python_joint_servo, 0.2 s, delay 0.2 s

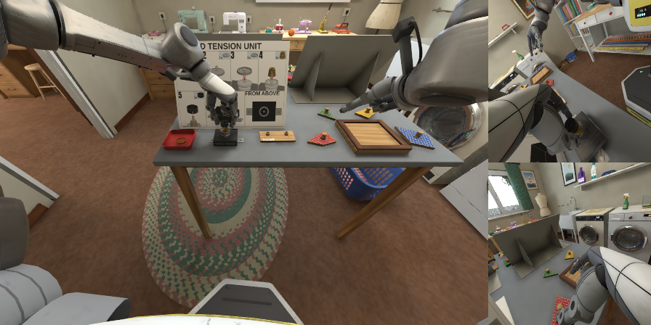R joints 115 87 -88 130 -115 82 -34, 565 -260 980, 61 35 -71, 49 -87 -1, 50, tips 11 5 134, 16 97 136, 6 47 80, -11 43 71. L joints 115 57 -124 87 -14 56 93, 606 111 878, -1 2 -100, 16 99 2, 20, tips 14 -25 134, 17 -76 135, 7 -47 80, -11 -43 71. Torso joints 479. Base. Head 5 46. Camera 135 6 1179, 69 6 -72, 8 -100 0
right.servo_j([2.003, 1.512, -1.539, 2.271, -2.002, 1.428, -0.587])
right.gripper.move(0.050)
right.move_thumb(0.011, 0.005, 0.134)
right.move_index(0.016, 0.097, 0.136)
right.move_middle(0.006, 0.047, 0.080)
right.move_ring(-0.011, 0.043, 0.071)
left.servo_j([2.009, 0.994, -2.167, 1.520, -0.240, 0.969, 1.628])
left.gripper.move(0.020)
left.move_thumb(0.014, -0.025, 0.134)
left.move_index(0.017, -0.076, 0.135)
left.move_middle(0.007, -0.047, 0.080)
left.move_ring(-0.011, -0.043, 0.071)
torso.move(0.479)
base.move(0.000, 0.000, 0.000)
head.move(0.080, 0.800)

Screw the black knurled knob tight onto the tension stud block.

right.servo_j([2.003, 1.511, -1.539, 2.269, -2.003, 1.429, -0.588])
left.servo_j([2.074, 1.056, -2.230, 1.656, -0.254, 0.724, 1.866])
left.move_middle(0.007, -0.047, 0.079)
left.move_ring(-0.010, -0.043, 0.071)
